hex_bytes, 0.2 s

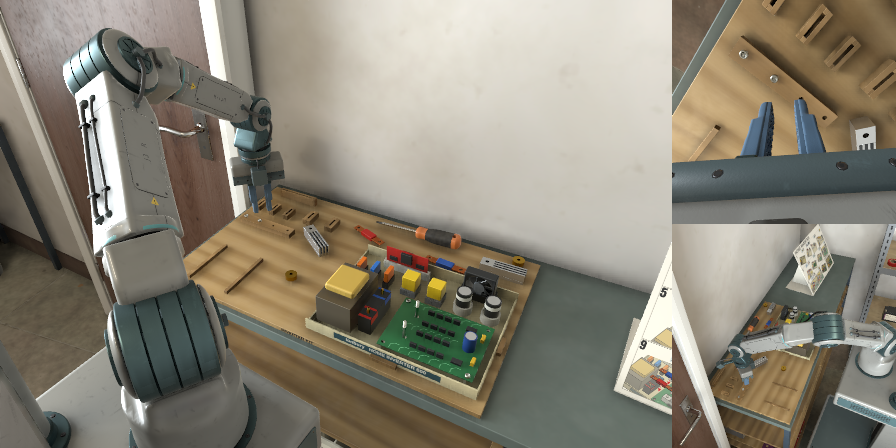R -184 626 970, 0 100 -1, 97 0 25, 19. Base. Camera 702, -1 57 82, 100 2 0

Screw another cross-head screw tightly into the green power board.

8AF7B68D980280274BD38800800800
